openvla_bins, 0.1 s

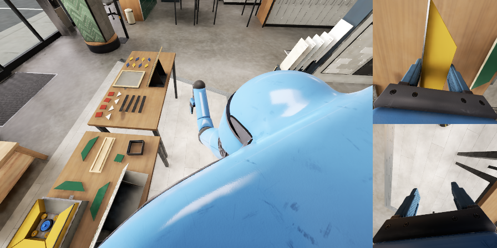R 77 -107 943, 0 55 84, -90 36 -23, 74. L -552 844 471, 0 54 84, 99 9 -6, 58. Base. Camera 942, 0 -55 -84

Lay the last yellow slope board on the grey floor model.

128 128 128 128 128 128 200 128 128 128 128 128 128 131 136 129 128
